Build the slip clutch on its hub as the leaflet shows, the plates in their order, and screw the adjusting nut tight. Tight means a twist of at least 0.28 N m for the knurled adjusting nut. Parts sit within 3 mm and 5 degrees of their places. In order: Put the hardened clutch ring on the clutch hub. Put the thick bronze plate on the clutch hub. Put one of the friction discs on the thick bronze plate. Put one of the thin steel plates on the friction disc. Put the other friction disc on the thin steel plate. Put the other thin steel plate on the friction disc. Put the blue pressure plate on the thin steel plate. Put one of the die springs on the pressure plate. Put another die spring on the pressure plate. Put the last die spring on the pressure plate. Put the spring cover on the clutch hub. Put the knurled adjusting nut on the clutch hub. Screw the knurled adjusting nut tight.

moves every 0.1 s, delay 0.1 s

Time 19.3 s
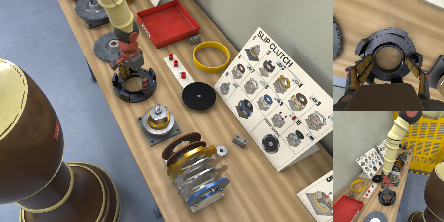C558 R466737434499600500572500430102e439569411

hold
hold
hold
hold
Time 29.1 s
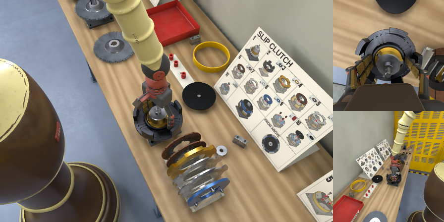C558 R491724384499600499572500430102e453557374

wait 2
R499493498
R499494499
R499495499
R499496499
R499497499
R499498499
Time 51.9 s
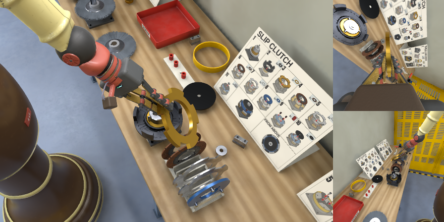C558 R496662354567574493574433492012e391524363

R489511509499499487500
R488512509500498487500
R487513509500498487500
R487513508499498487500
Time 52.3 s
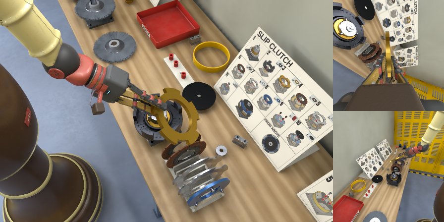C558 R492669358581558495558419495012e396533364

R487514508499499487500e516532504
R488514509500498487500
R487514509500497487500
R489509509500495488500
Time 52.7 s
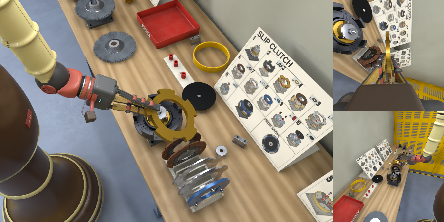C558 R487676362589545495545411497012e401543365

R488511509501492490500
R489510509501491490500
R489509508501491490500e509532489
R489507509501491490500
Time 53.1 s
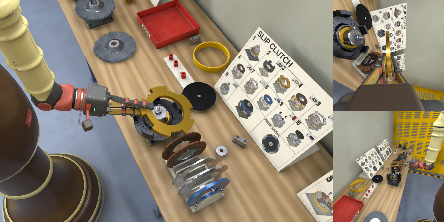C558 R483682366595532506532405500012e408556362

R489507510502491490500
R491505509502491490500
R491509508501491490500
R491510508501491490500
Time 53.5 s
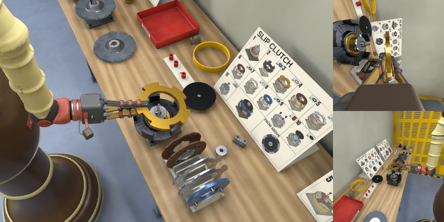C558 R479687371596521521521402502012e410568355

R491512507502492490500
R492514507503491491500
R494516507503491491500
R495515505503492492500
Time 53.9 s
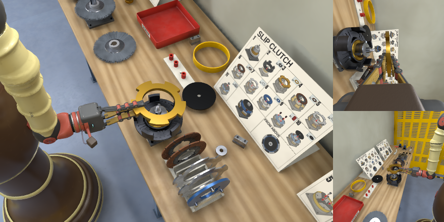C558 R476694375593507537507400502012e414587346

R496513503503494494500
R497510503502496495500
R497506502502497495500
R497501502
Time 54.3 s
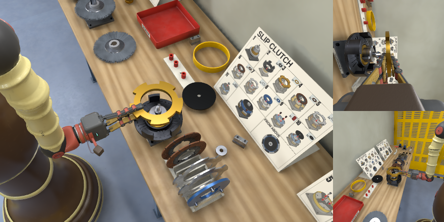C558 R475701376589501545501400500012e415597343

hold
R499496500
hold
hold
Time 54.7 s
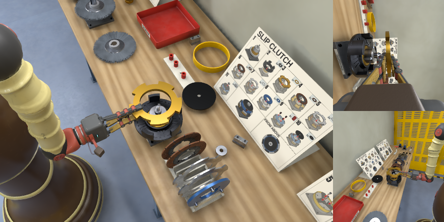C558 R474702377589500546501400500012e415598343

hold
R501498500
R502500499501500498500
R502502498501499499500
R502504498501499499500
